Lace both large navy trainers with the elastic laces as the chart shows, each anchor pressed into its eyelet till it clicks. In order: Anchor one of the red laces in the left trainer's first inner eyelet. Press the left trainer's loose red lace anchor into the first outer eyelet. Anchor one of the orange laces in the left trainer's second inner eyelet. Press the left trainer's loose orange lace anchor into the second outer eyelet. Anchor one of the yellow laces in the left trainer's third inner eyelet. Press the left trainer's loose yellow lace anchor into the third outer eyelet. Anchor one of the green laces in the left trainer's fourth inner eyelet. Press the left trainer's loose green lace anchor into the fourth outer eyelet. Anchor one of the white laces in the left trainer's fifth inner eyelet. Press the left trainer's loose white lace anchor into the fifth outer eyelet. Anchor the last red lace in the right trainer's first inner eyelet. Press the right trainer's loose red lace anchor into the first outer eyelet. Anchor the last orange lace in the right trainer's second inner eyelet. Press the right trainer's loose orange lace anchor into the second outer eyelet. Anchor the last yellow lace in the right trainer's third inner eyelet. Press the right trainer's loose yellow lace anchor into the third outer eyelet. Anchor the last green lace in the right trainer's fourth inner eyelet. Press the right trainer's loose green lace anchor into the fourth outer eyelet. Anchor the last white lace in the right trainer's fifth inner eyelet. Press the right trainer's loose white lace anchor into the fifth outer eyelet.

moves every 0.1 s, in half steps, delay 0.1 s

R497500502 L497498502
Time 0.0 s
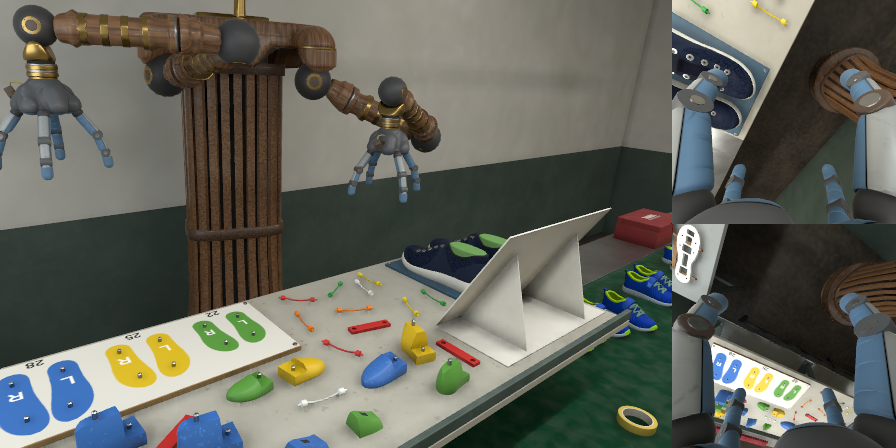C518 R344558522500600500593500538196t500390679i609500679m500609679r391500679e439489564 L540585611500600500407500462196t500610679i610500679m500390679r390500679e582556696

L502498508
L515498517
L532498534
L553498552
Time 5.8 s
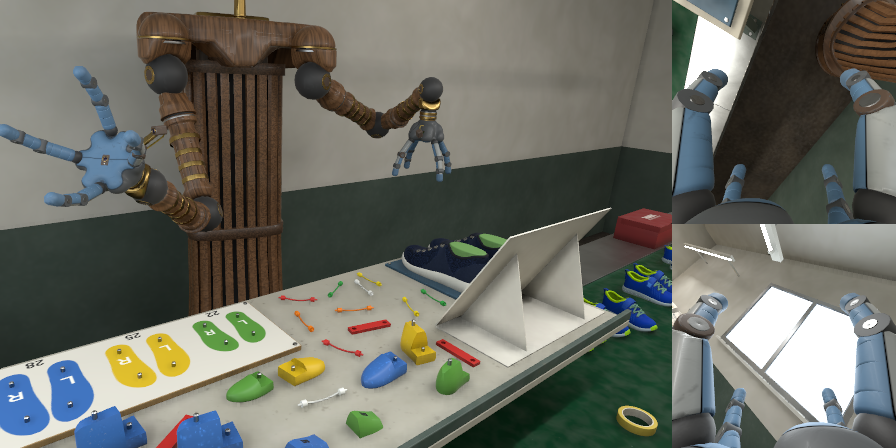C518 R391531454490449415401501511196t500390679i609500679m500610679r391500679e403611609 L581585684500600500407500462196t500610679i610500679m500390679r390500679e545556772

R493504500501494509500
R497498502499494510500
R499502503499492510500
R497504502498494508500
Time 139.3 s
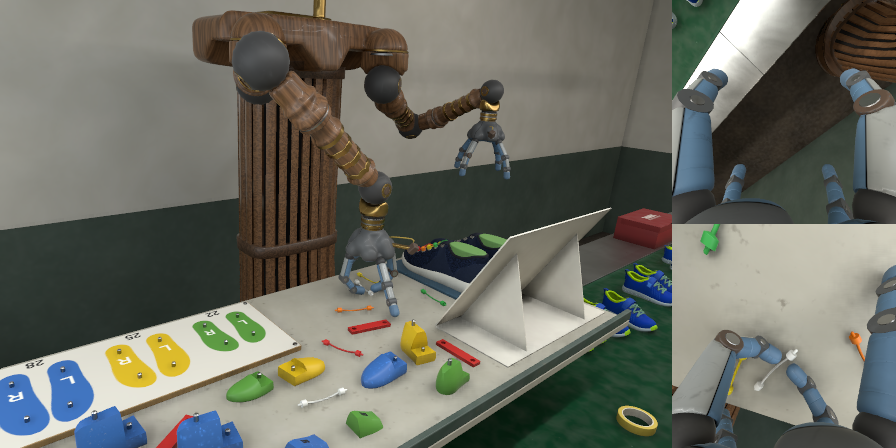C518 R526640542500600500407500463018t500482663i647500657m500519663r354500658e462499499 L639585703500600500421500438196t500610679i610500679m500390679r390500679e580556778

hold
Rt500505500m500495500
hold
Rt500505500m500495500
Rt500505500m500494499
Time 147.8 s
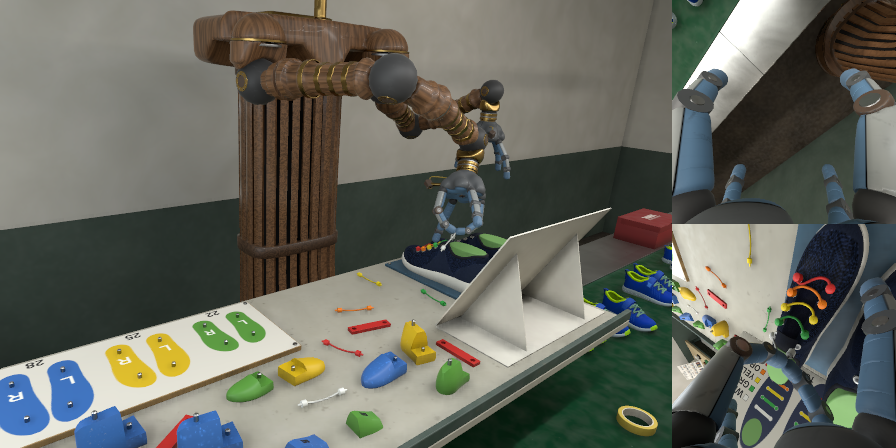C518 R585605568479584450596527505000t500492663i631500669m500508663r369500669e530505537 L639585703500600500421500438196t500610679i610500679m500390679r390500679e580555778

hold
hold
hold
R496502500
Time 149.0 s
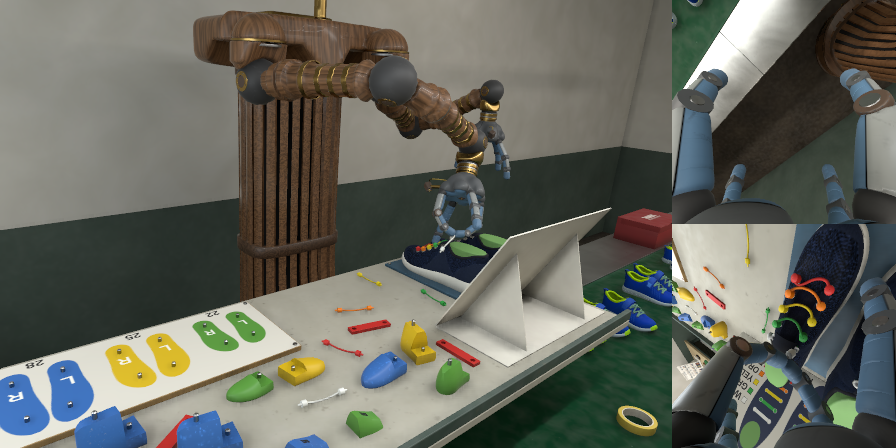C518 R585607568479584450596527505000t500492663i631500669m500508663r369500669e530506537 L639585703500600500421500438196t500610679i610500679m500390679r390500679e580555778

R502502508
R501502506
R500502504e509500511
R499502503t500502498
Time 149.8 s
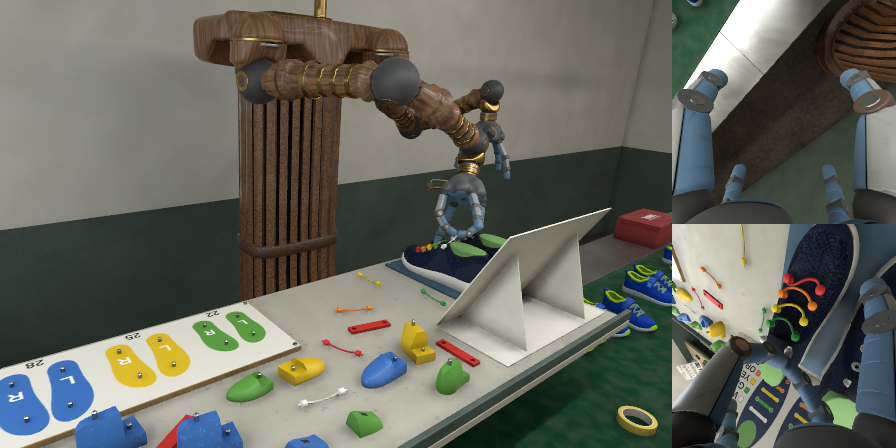C518 R587608570479584450596527505000t500492663i631500669m500508663r369500669e532507539 L639585703500600500421500438196t500610679i610500679m500390679r390500679e580555778

hold
hold
hold
R497504499
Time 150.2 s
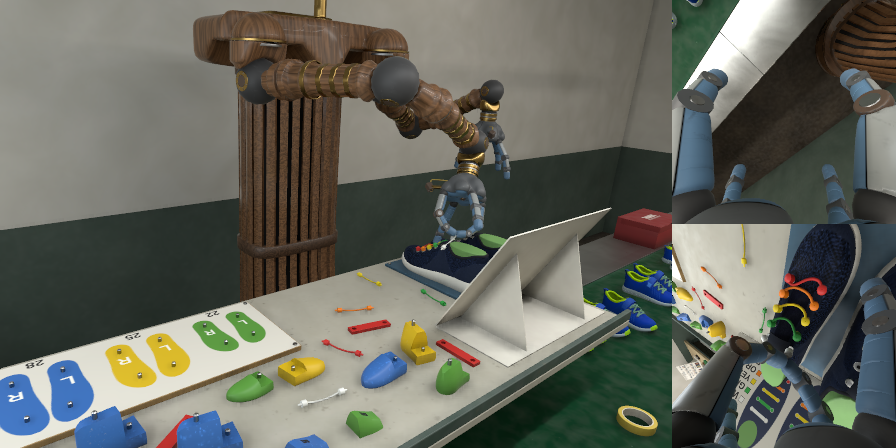C518 R586608570479584450596527505000t500492663i631500669m500508663r369500669e531506538 L639585703500600500421500438196t500610679i610500679m500390679r390500679e580555778

R496506498
R495508499
R493510497
R493512497
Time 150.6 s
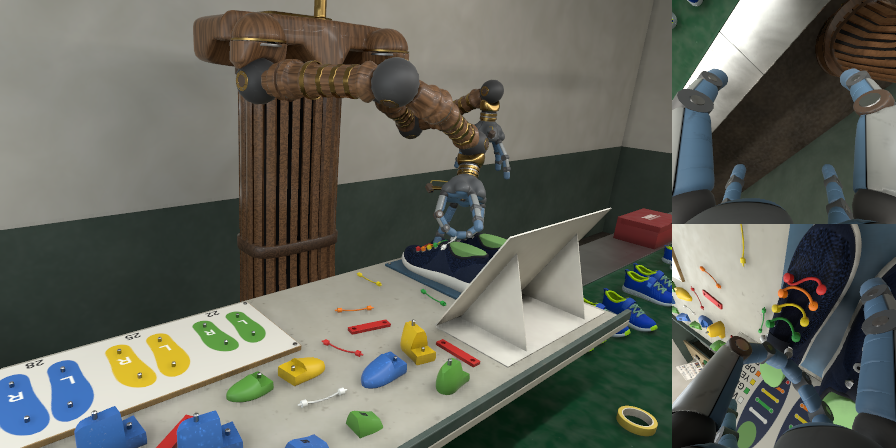C518 R587608570479584450596527505000t500492662i631500669m500508663r369500669e531507538 L639585703500600500421500438196t500610679i610500679m500390679r390500679e580555778

R492512495
R491512496
R492512498
hold
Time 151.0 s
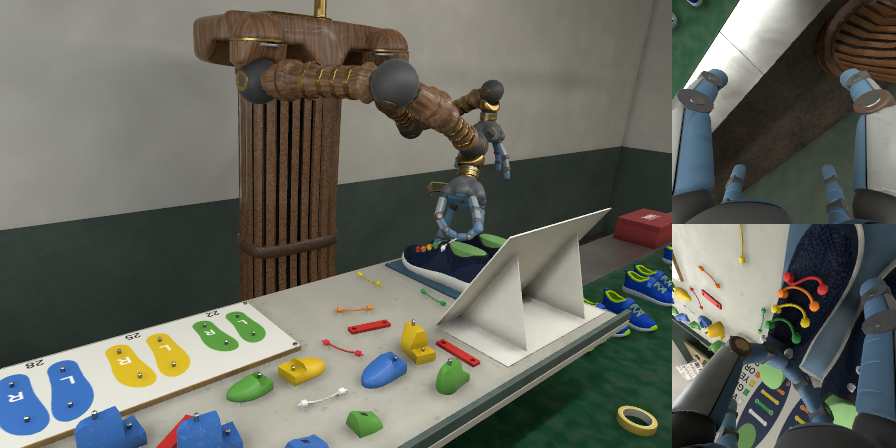C518 R586609569479584450596526505000t500493661i631500669m500509663r369500669e531508538 L639585703500600500421500438196t500610679i610500679m500390679r390500679e580555778

R493510500
hold
hold
R497498499
hold
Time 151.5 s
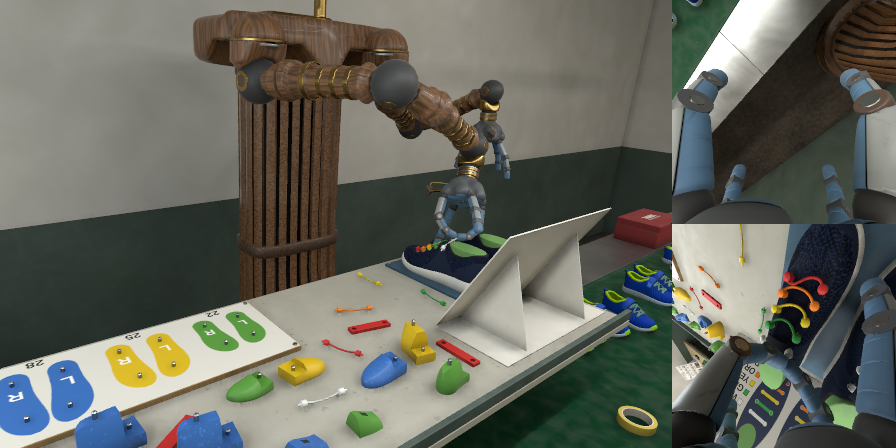C518 R586609569479584450596527505000t500493662i631500669m500509663r369500669e531508538 L639585703500600500421500438196t500610679i610500679m500390679r390500679e580555778

hold
R496500500
R496498500
hold
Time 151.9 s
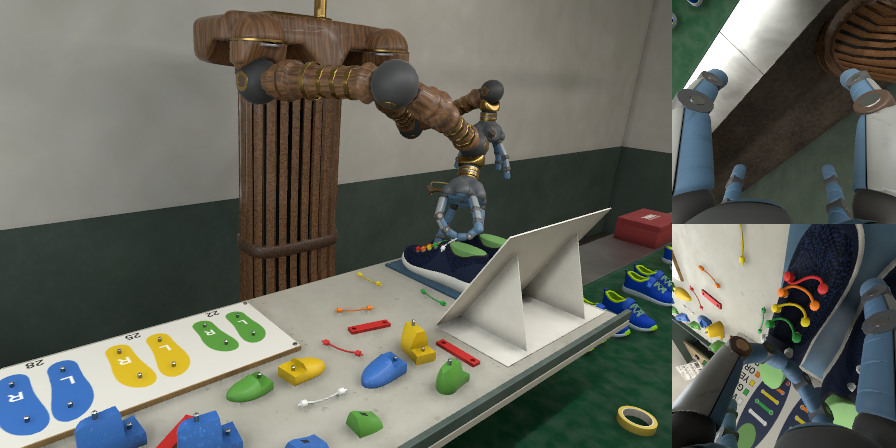C518 R586609569479584450596527505000t500493662i631500669m500508663r369500669e531508538 L639585703500600500421500438196t500610679i610500679m500390679r390500679e580555778

hold
hold
hold
R496502500t500501499i502500499m500497498r498500499
R493508500t500497500i508500495m500501499r493500495
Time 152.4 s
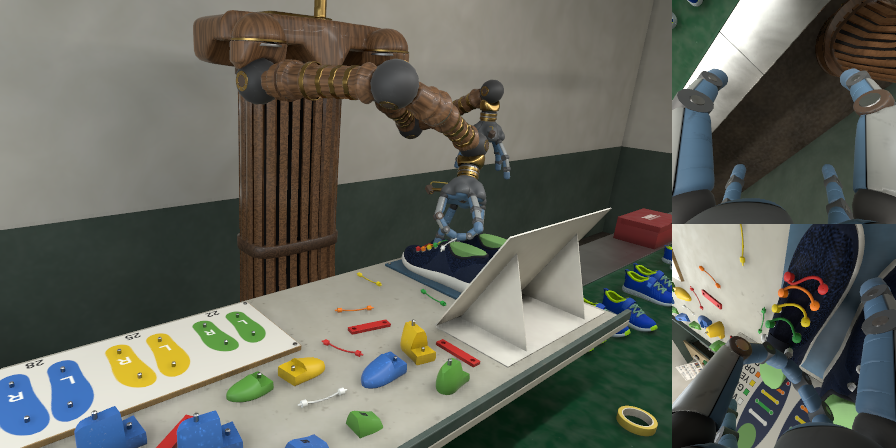C518 R586609569479584450596527505000t500493662i631500669m500508663r369500669e531508538 L639585703500600500421500438196t500610679i610500679m500390679r390500679e580555778

R493510500t500493500i513500490m500506499r488500491
Rt500491501i512500490m500508500r488500490
R494506501t500491503i505500495
Rt500491505i505500496r496500496
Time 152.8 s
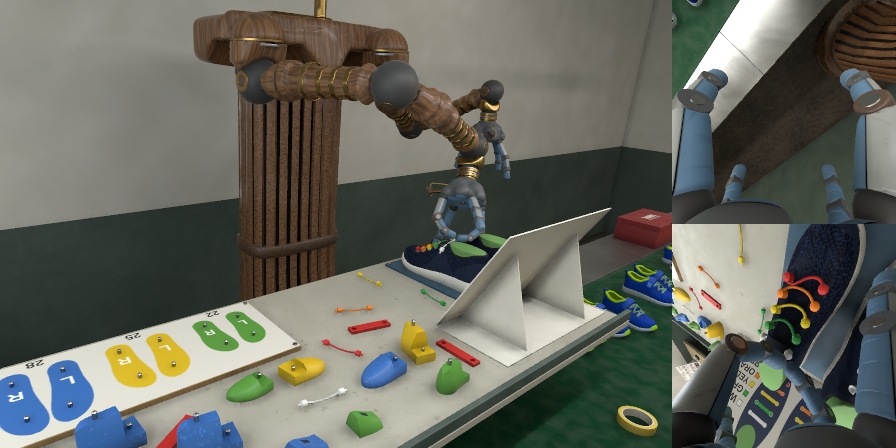C518 R586610568479584450596527505006t500489659i641500662m501514662r357500660e531508538 L639585703500600500421500438196t500610679i610500679m500390679r390500679e580555778

R493502504t500491506i503500497
R495498503t500492506
R499484505t500499501i505500496
R503468512501496502500t500503499i503500497
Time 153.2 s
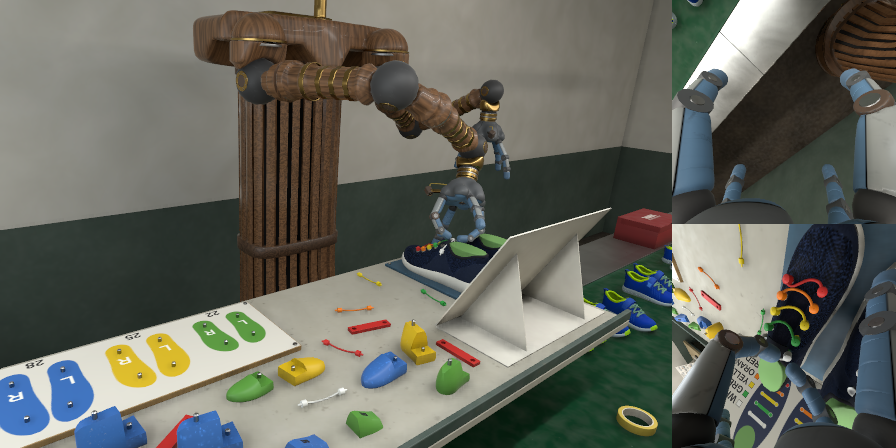C518 R586610569479584450596527505018t500480665i640500663m501516663r354500657e531509538 L639585703500600500421500438196t500610679i610500679m500390679r390500679e580555778

R499456514504486507500t500504498
R493444509508470514500i505500496e492460495
R487452498515454517500i505500496e478460478
R482472490525440518500e462474460
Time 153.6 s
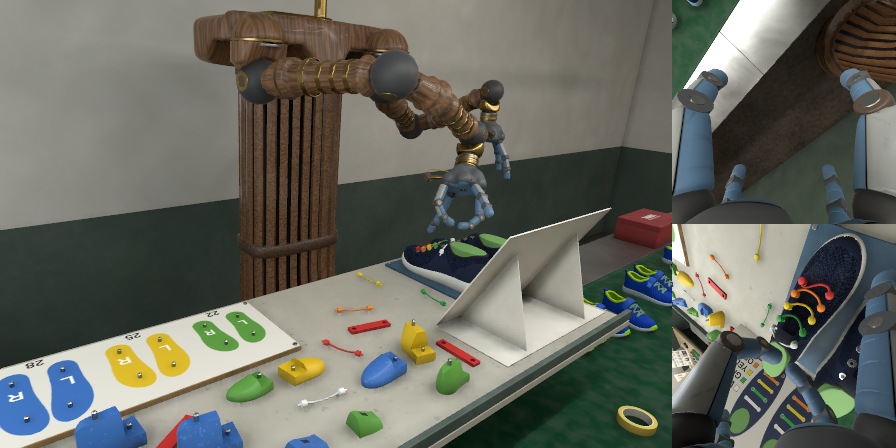C518 R586600571482585451592533522014t500483663i641500662m501516663r354500657e530503537 L639585703500600500421500438196t500610679i610500679m500390679r390500679e580555778

R479492485530430519500i504500496e445486444
R479502480532428518500e443498444
R480506482533428515500e437504442
R481506484532428514500e437506447
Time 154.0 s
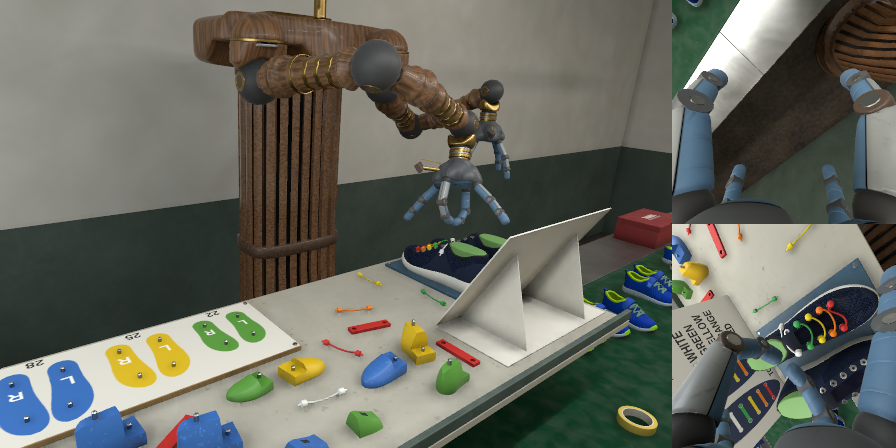C518 R583599568492593464562533571014t500483663i646500658m501516663r354500657e519499526 L639585702500600500421500438196t500610679i610500679m500390679r390500679e580556778

R479508485528426511500e438510451
R480506486524426504500e433512451
R479506485521424499500e430514453
R479506485520422498500e427512456
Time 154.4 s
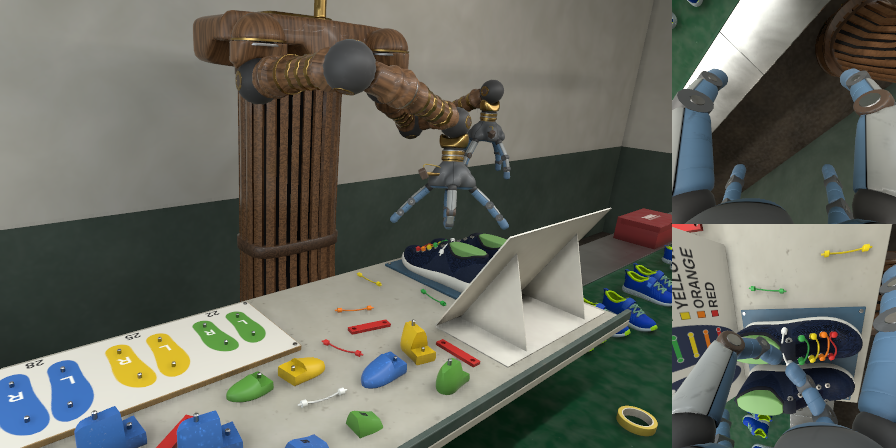C518 R579601566501598481510519598014t500483663i646500657m501516663r354500657e505500515 L639585703500600500421500438196t500610679i610500679m500390679r390500679e580555778

R479506485519424496500e426520458
R480506486517426494500e429522463
R482510485517432494500e435524469
R482516485514444496500
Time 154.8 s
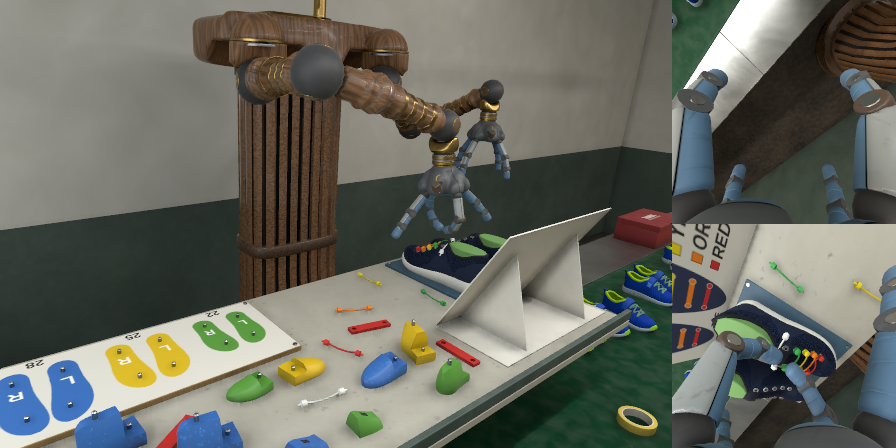C518 R576603563510599498455507589014t500483663i646500657m501516663r354500657e489503506 L639585703500600500421500438196t500610679i610500679m500390679r390500679e580556778

R484518489510460497500
R487518494506478499500
R491514496
R493508497
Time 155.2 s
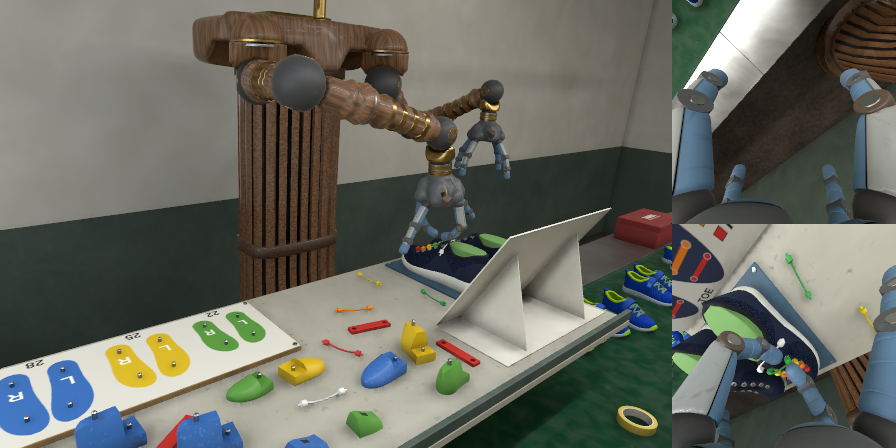C518 R573607561511599507433502574014t500483663i646500657m501516663r354500657e480509502 L639585703500600500421500438196t500610679i610500679m500390679r390500679e580556778

hold
R497498499
hold
hold
hold
R497498499
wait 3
R497502499501500495500
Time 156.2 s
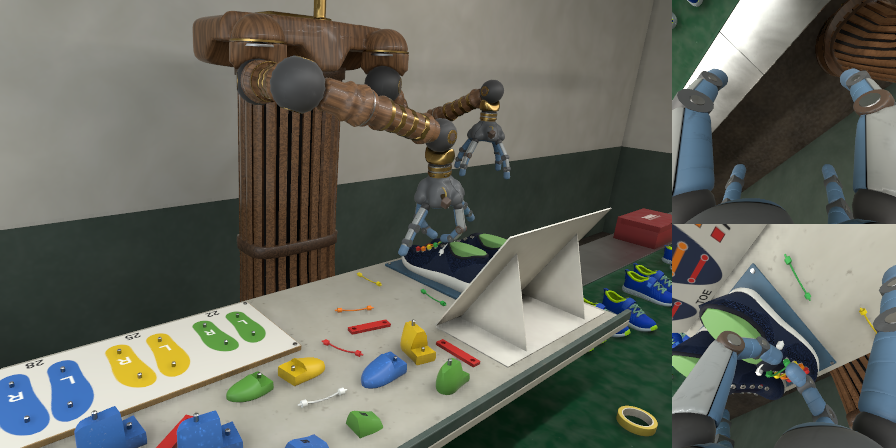C518 R573607560511599507434502575014t500483663i646500657m501516663r354500657e480509502 L639585703500600500421500438196t500610679i610500679m500390679r390500679e580556778

R499508498504502491500
R496510498504502488500
R496510498505502485500
R496510498506502487500e473518493
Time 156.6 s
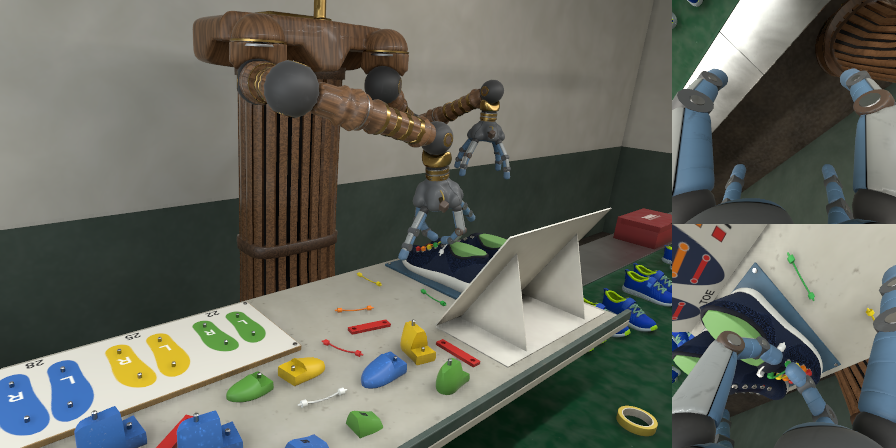C518 R574609560517598509434504575014t500483663i646500657m501516663r354500657e476512501 L639585703500600500421500438196t500610679i610500679m500390679r390500679e580556778

R498510497506502487500
R498508497503502486500
R496510500504502488500
R497510499504502491500
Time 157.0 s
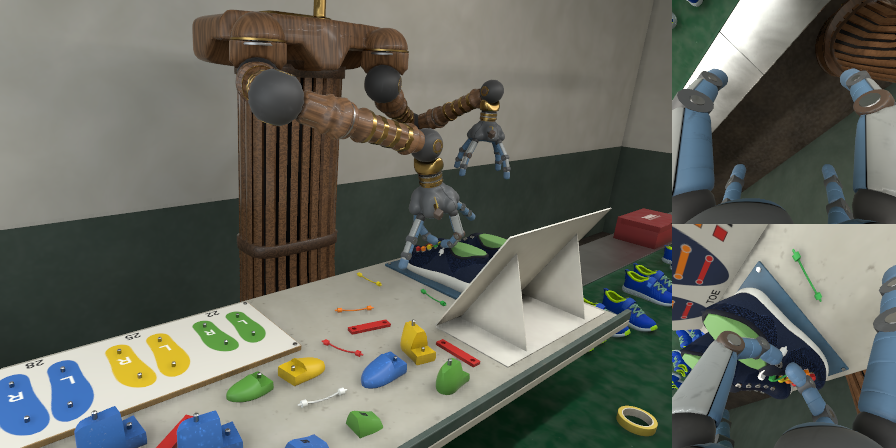C518 R574611559526596512436508576014t500483663i646500657m501516663r354500657e469516499 L639585703500600500421500438196t500610679i610500679m500390679r390500679e580555778

R500510500503502493500
R500508500501502495500
R500508500
R499510503
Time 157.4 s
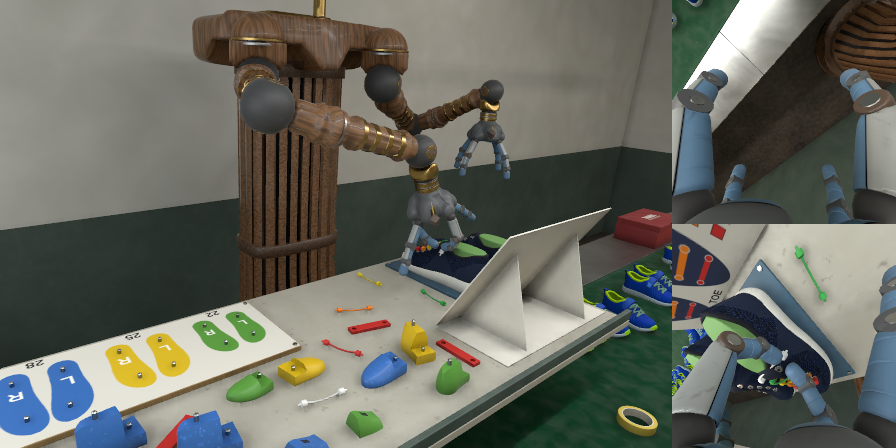C518 R575613559531594514438509578014t500483663i646500657m501516663r354500657e465520499 L639585703500600500421500438196t500610679i610500679m500390679r390500679e580555778

R502508503
R501506502
R498504501
hold
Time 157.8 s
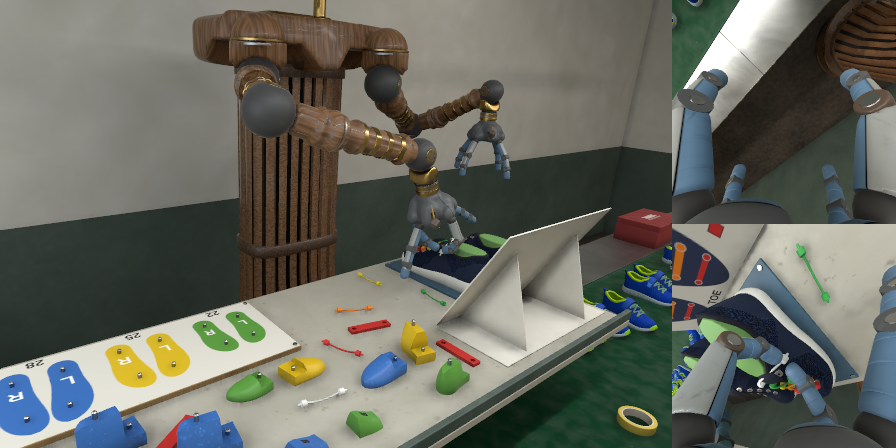C518 R575615560532594514438510578014t500483663i646500657m501516663r354500657e466522499 L639585703500600500421500438196t500610679i610500679m500390679r390500679e580555778

hold
Rt500501500m499499500
Rt500505500m499495500
Rm500495500
Rt500505500m500495500
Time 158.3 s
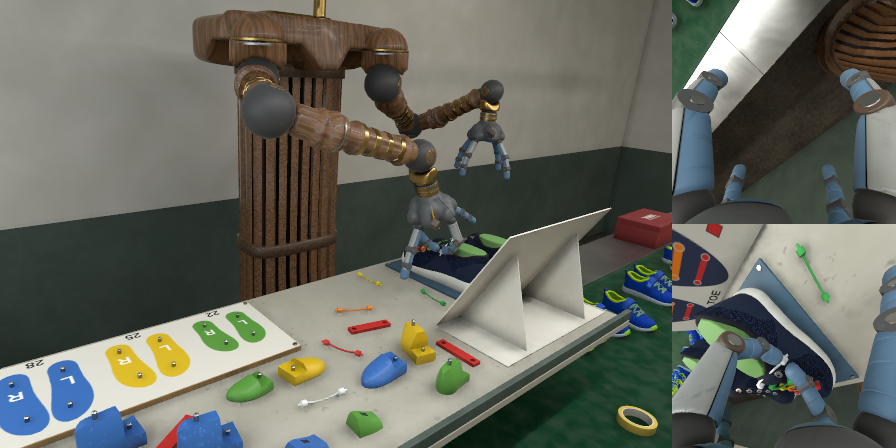C518 R575616560532594514438510578011t500485663i646500657m500515663r354500657e466522499 L639585703500600500421500438196t500610679i610500679m500390679r390500679e580555778

Rt500505500m500495500
Rt500501499i499500501m500498498r500500501
Rt500502497i495500504m500494495r503500503
R498500501t500504495i493500506m500491492r507500506
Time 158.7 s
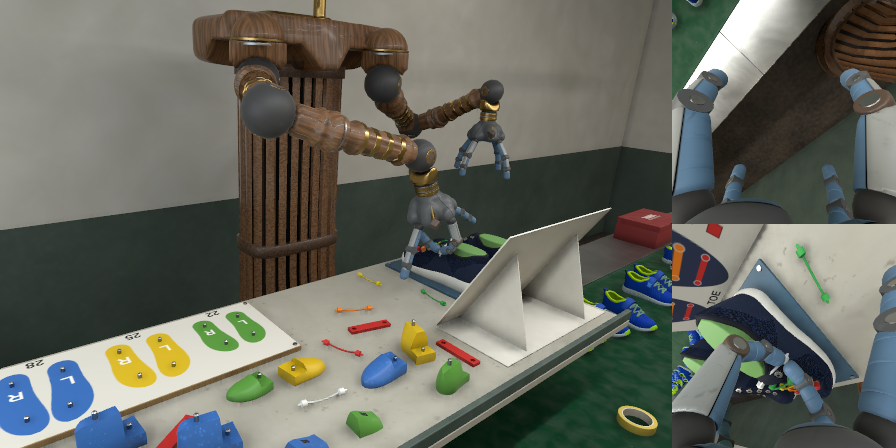C518 R575616560532594514438510578005t500489664i646500657m500513665r354500657e466522499 L639585703500600500421500438196t500610679i610500679m500390679r390500679e580555778

Rt500505495i492500506r508500506
Rt500506496i492500506m499491494r508500506
Ri492500506r508500506
Ri492500505r508500505
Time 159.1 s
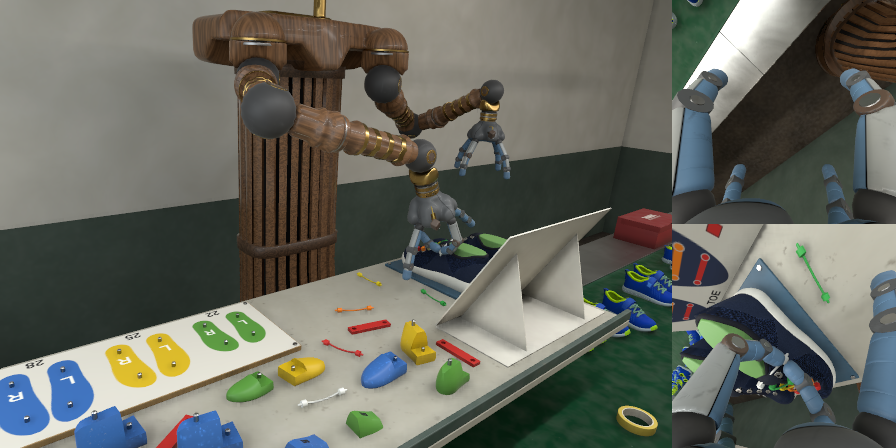C518 R575616560532594514438510578005t500488663i637500664m500512663r362500664e466522499 L639585703500600500421500438196t500610679i610500679m500390679r390500679e580555778

Ri492500505r508500505
Ri492500505r508500505
Ri492500505r508500505
Ri492500504r508500505
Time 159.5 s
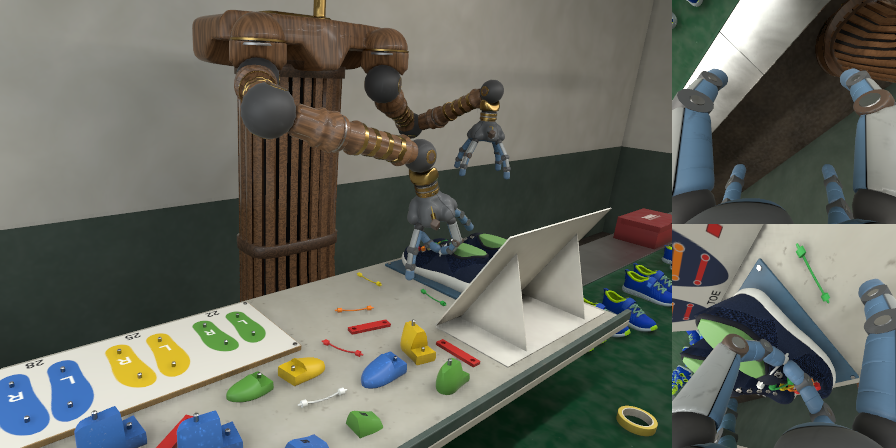C518 R575616560532594514438510578005t500488663i628500670m500512663r372500670e466522499 L639585703500600500421500438196t500610679i610500679m500390679r390500679e580555778

R496496500502500499500i491500504r509500504
R496492500i493500504m499492494r508500504
R493484500505502492500
R492476498509504483500
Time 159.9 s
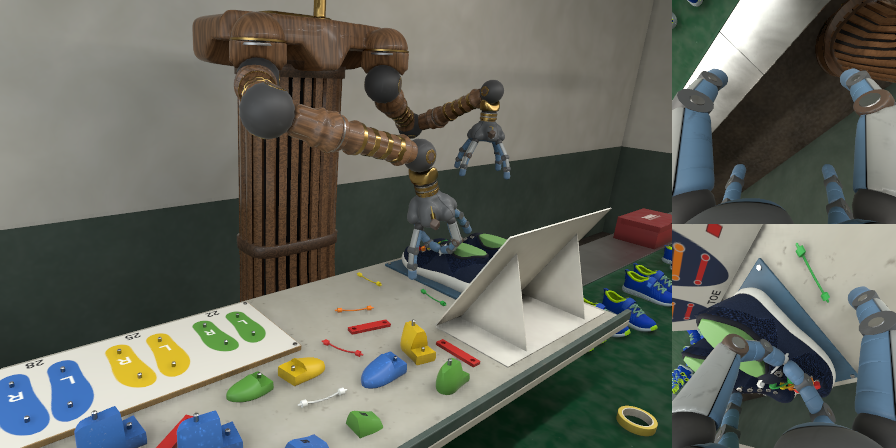C518 R575615560532594515438509578005t500488663i618500676m500512664r382500676e465522499 L639585703500600500421500438196t500610679i610500679m500390679r390500679e580555778

R493474500514508477500
R495476503518512475500
R495482508521514476500e427554502
R497490511522516475500e431562509
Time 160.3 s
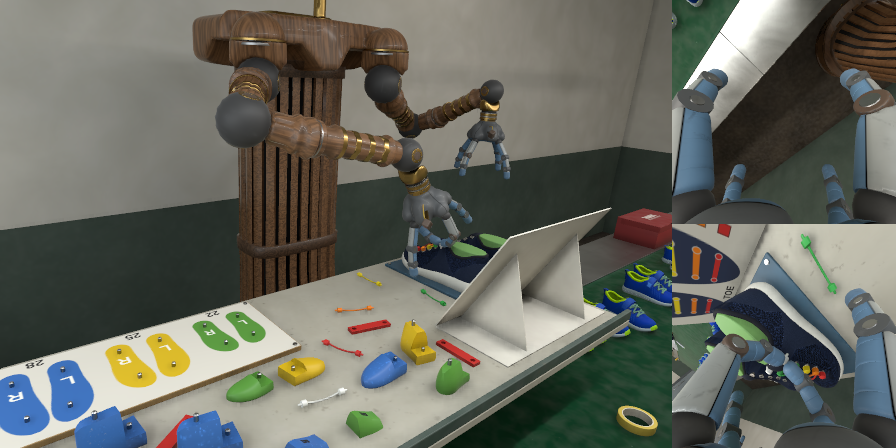C518 R575610560544587520443510581005t500488663i616500677m500512664r384500677e451529498 L639585703500600500421500438196t500610679i610500679m500390679r390500679e580555778

R498496513523516477500e435572516
R499496514523514479500e441576522
R497498511515510486500
R498500508509506492500
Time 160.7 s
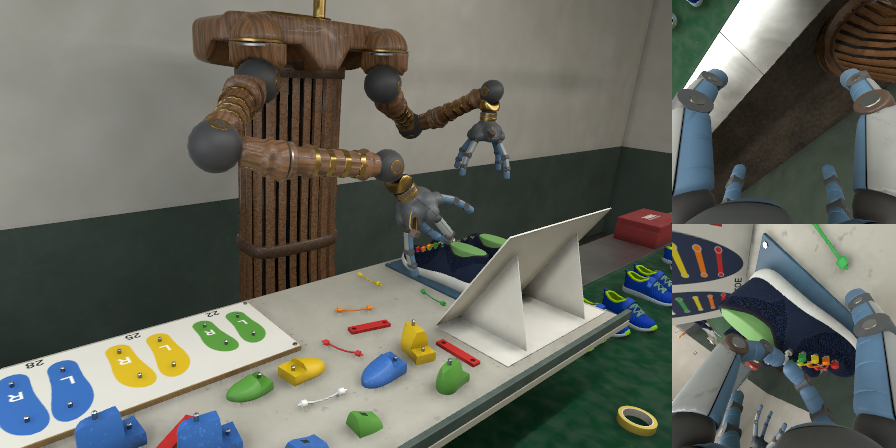C518 R576608563562573528455504589005t500488663i616500677m500512664r385500677e437543501 L639585703500600500421500438196t500610679i610500679m500390679r390500679e580556778

R499502505504504495500
hold
hold
hold
